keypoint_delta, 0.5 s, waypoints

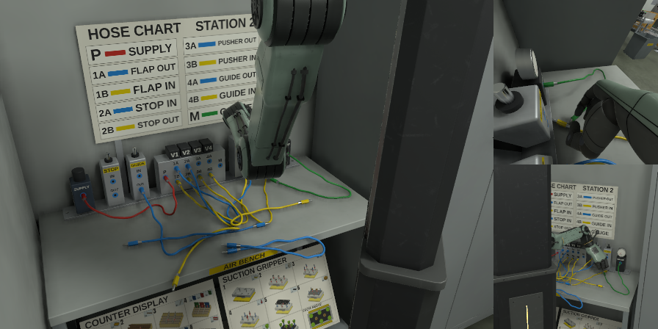R 70 681 1288, -11 90 42, 96 20 -18, 5, tips 22 39 129, 24 73 131, 8 52 89, -14 49 80. Base. Camera 733, 0 46 89, 100 0 0

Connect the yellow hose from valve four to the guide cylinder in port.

R503554527495499501503501500t500500500i500500500m499500500r500500500 B500500500
